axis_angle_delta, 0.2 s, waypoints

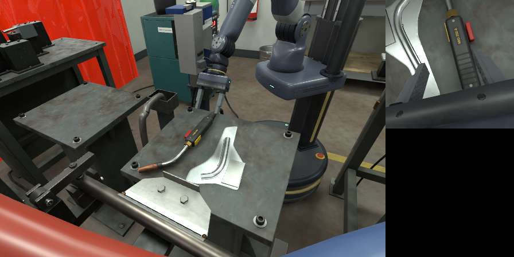R 518 205 107, 42 41 -81, 70 -72 0, 68. Camera 712 824 526, -17 -77 -62, -96 27 -7

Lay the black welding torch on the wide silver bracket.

position: 3.2 0.2 -6.0; rotation: -0.19 0.98 -0.08 0.1
